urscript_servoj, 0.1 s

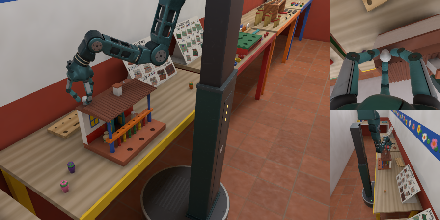R joints -57 11 106 -13 -79 -162, 329 333 238, 0 -1 -100, -80 -60 0, 32, tips 0 -24 152, 21 12 153, -21 12 153. Torso joints 836. Base. Camera -396 1035 774, 39 -76 -53, -89 -46 0
servoj([-0.9897, 0.1947, 1.8437, -0.2301, -1.3801, -2.8303])
rq_move(200)
set_thumb([0.000, -0.024, 0.152])
set_index([0.021, 0.012, 0.153])
set_middle([-0.021, 0.012, 0.153])
set_torso([0.836])
set_base([0.000, 0.000, 0.0000])

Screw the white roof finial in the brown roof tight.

servoj([-0.9864, 0.1924, 1.8471, -0.2269, -1.3792, -2.8353])
rq_move(199)
set_index([0.020, 0.012, 0.152])
set_base([0.000, 0.000, 0.0003])
